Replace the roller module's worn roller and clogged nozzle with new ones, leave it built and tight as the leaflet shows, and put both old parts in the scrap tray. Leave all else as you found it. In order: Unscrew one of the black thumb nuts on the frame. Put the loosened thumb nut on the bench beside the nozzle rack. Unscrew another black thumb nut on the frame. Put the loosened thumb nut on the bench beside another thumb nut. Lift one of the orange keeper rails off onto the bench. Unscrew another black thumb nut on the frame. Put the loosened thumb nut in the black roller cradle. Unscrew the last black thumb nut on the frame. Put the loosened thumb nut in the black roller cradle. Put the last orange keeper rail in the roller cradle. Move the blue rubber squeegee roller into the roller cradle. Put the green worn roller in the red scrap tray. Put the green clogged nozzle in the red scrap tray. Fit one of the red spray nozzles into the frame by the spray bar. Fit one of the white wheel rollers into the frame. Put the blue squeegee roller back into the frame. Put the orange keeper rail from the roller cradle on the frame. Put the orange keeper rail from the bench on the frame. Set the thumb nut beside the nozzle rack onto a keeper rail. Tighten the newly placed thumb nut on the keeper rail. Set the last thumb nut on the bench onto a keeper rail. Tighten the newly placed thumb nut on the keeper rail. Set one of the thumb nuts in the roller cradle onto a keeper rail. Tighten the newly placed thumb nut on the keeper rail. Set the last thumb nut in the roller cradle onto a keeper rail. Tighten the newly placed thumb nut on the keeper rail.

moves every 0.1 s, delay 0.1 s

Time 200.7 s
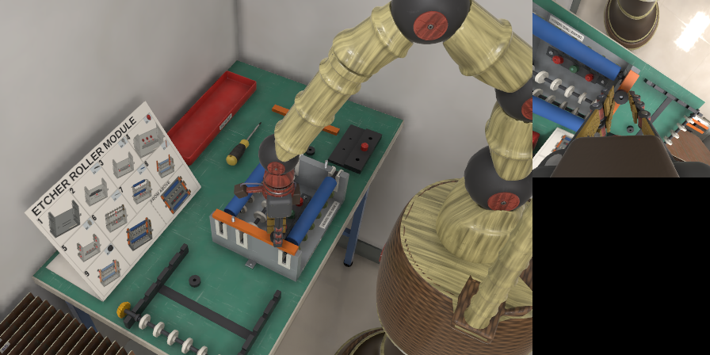C550 R508772438501600500507500400028e563614429

hold
hold
hold
R502498499500478500500
R502498499500457500500
R502498500499449500500
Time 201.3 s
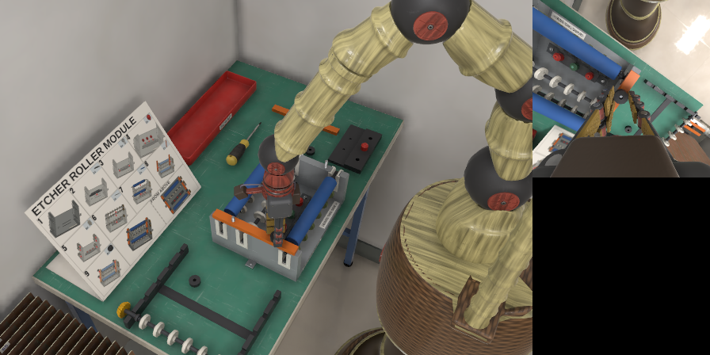C550 R508772438501600500511500401027e563614429

R502498500499449500500
R502498499500449500500
R502498499500449500500
R502498499499448500500
R502498500499449500500
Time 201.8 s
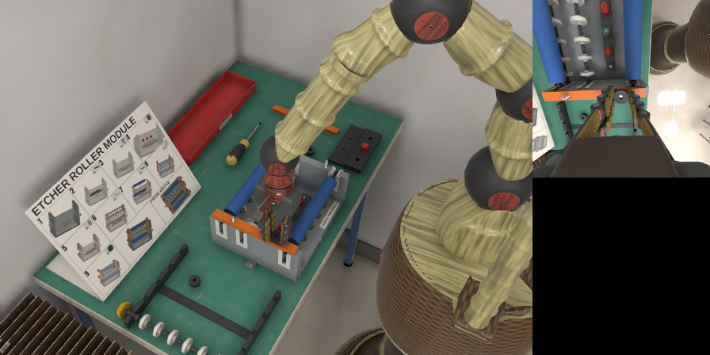C550 R508772438500600502591500459027e563614429

R502498499499449499500
R502498499500449499500
R502498499500449500500
R502498499499448500500
R502498499499448499500
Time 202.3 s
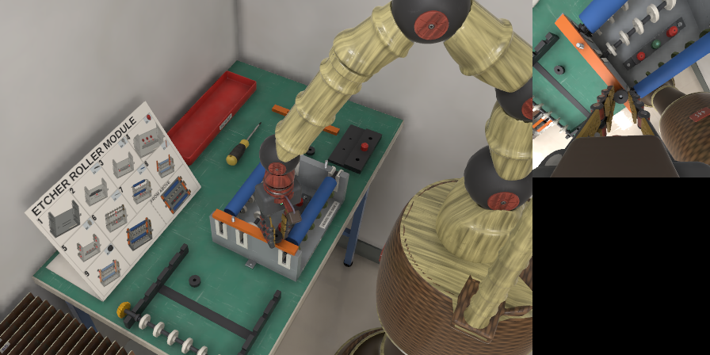C550 R509772438499600501586500551027e563614429

R502498499500449499500
R502498499500449500500
R502498499500449500500
R502498499500449499500
R503498499500449499500
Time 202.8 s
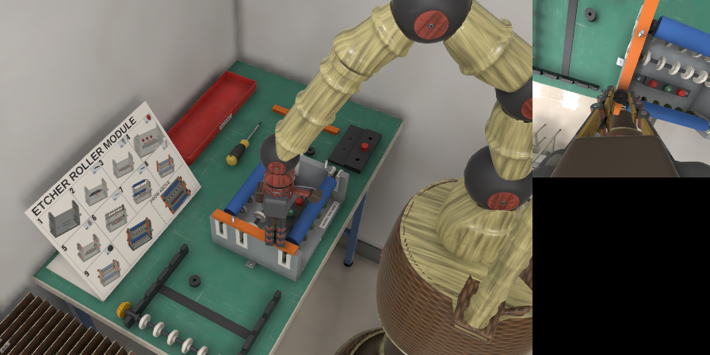C550 R509772438499600500507500600027e563614429

R503499499500449500500
R503499499500449500500
R503499499500448500500
R503499499500448500500
R503499499500449499500
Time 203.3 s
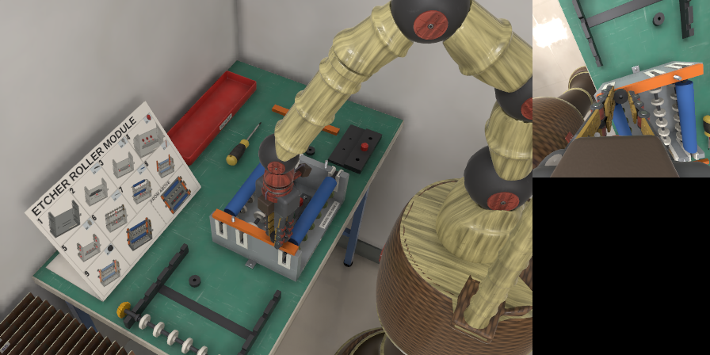C550 R508772438499600500422499563027e563614429

R503499499500449500500
R503499499500449500500
R503499499500449499500
R503499499500449500500
R503499500500449500500
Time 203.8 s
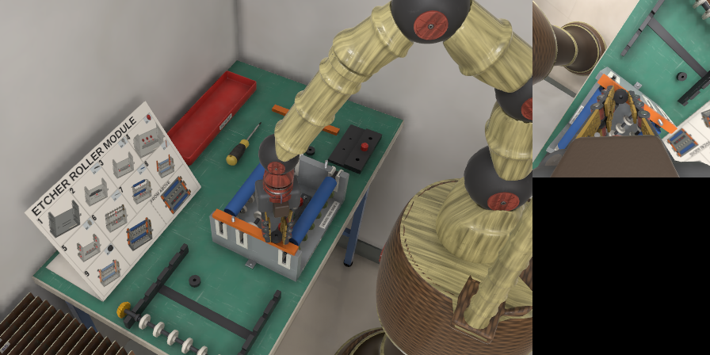C550 R508772438500600500402500482027e563614429

R503499500500449499500
R503499500500452499500
R503499500500470499500
R503499500500489500500
hold
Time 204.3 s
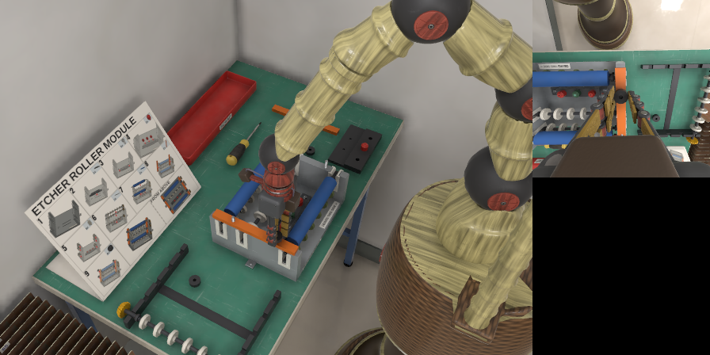C550 R508772438500600500455500411027e563614429

hold
R503499500500500499515
hold
hold
hold
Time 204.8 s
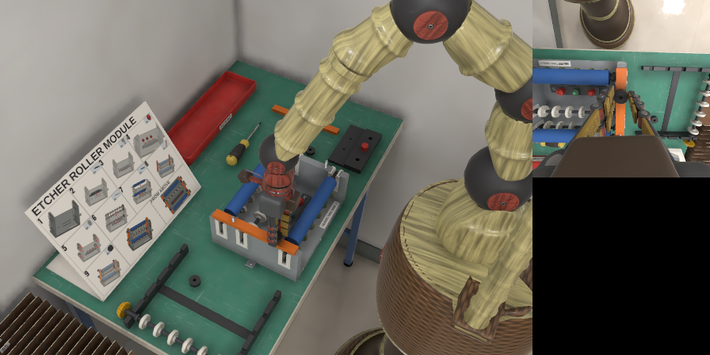C550 R508772438500600500457500410028e563614429

hold
hold
hold
hold
R501497500500504501500
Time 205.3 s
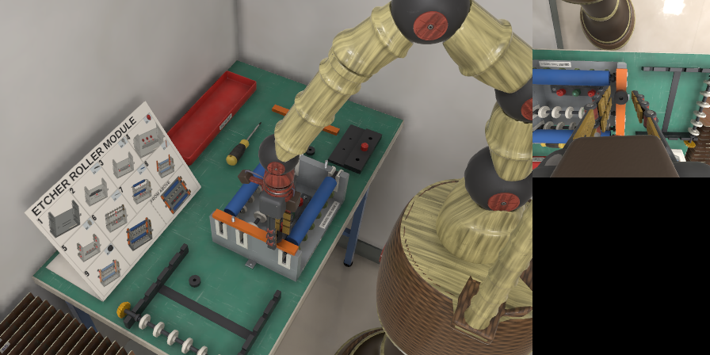C550 R508772438501600500457500410042e563614429

R501497500500521501500
R502498500500540500500
R502499501500549500500
R501499501500551500500
R501498500500551500500
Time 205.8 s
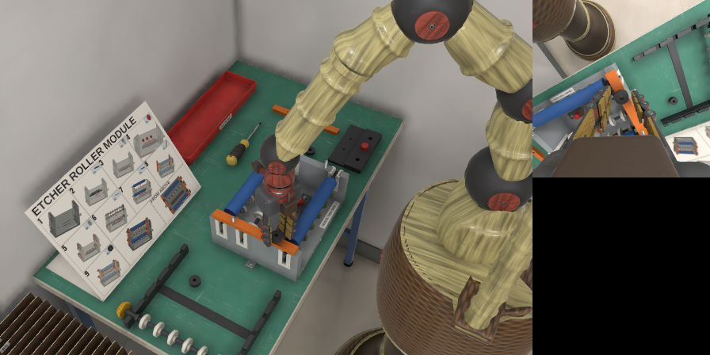C550 R508772438500600500413500450042e563613429

R501498500500551500500
R502498500500551500500
R502498501500551500500
R501498501500550500500
R501499501500550500500
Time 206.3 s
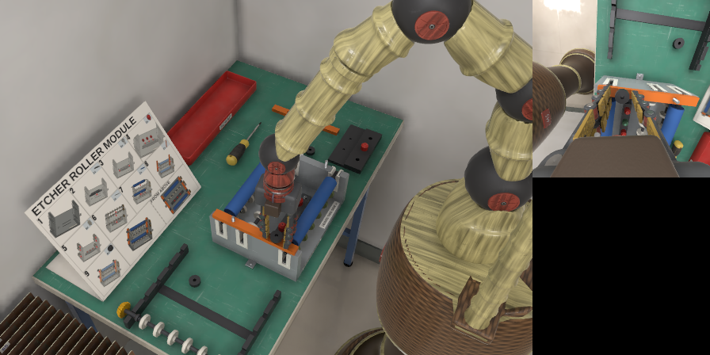C550 R509772438500600500410500543042e563613429

R501499500500551500500
R502498500500551500500
R502498500500551500500
R502498500500551500500
R501499501500550500500
